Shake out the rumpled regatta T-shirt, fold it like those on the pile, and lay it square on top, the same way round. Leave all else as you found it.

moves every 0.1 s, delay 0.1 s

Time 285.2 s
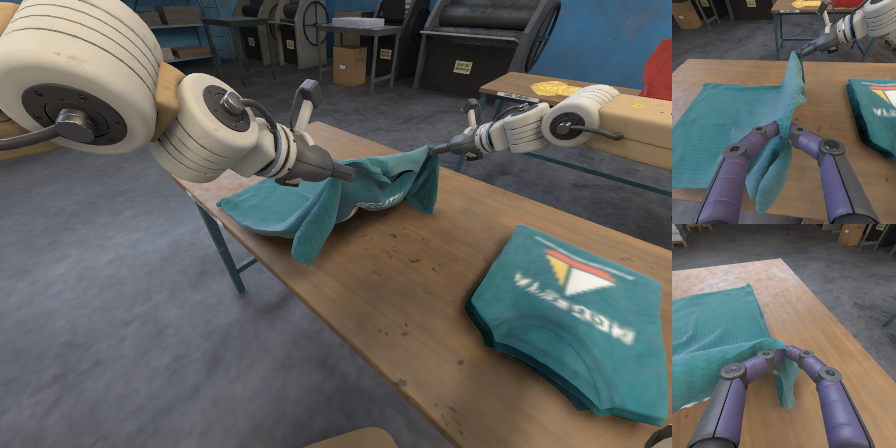C542 R564579404467554578592501538000t500493646i500508649e612532299 L501555340553554566578501437000t500505647i500491648e412514277 E486542

R499522479 L502516484499501501500
R499522480498501499500 L501518484499501501500
R500521481 L501519485499501501500
R501519483498501499500 L502519485
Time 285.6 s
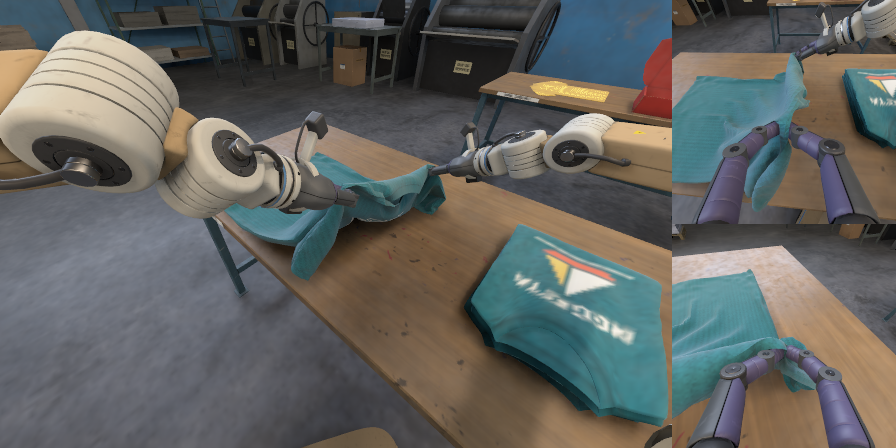C542 R564589396469556577593501537000t500493646i500508649e616535296 L502563334552555565577501436000t500505647i500491648e412517278 E486542

R503517485 L503518485499501501500
R503514487 L502518486498501501500
R503512488499500500500 L502518487498501501500
R503511489 L503518487
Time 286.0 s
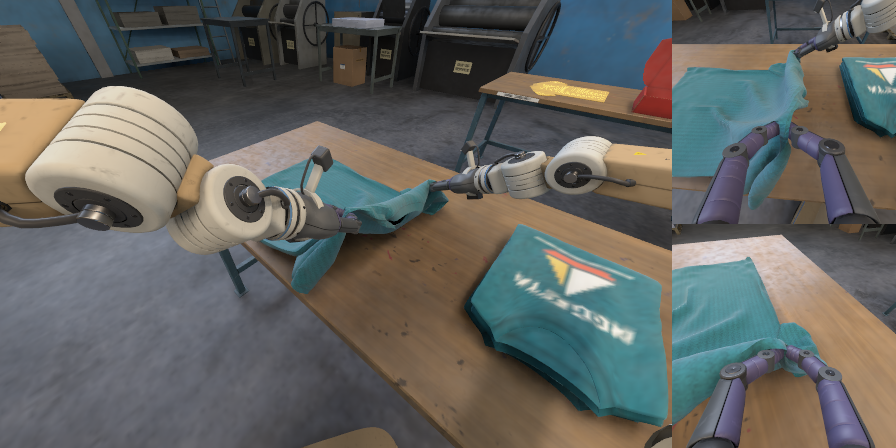C542 R565596391470558576593501536000t500493646i500508649e619538294 L503571329553557563576501435000t500505647i500491648e412520280 E486542

R503510490499501500500 L503520487499501501500
R504509491 L503522486499502501500
R504509491499500499500 L503524486498502501500
R503508492499500499500 L504524487
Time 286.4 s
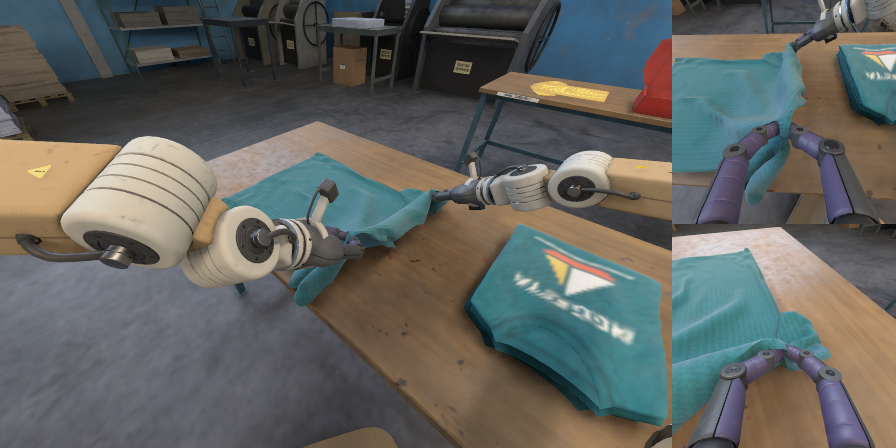C542 R567601387471559575593501536000t500493646i500508649e620539292 L505581324553559561575501434000t500505647i500491648e414525282 E486542

R503506492 L503523489499501501500
R504506492 L502524489499501501500
R504506493499501500500 L502524489499501501500
R503505494 L503525489499501501500
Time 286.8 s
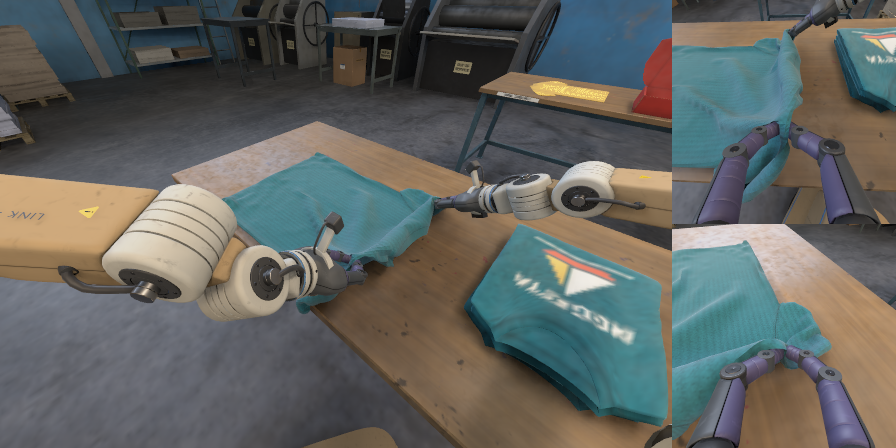C542 R569605385472560575594501535000t500493646i500508649e622541290 L506592320553561559574501433000t500505647i500491648e416532283 E486542

R503502495 L503521491499501501500
R503501496500500499500 L501516492499501501500
R501499497 L500508495
hold
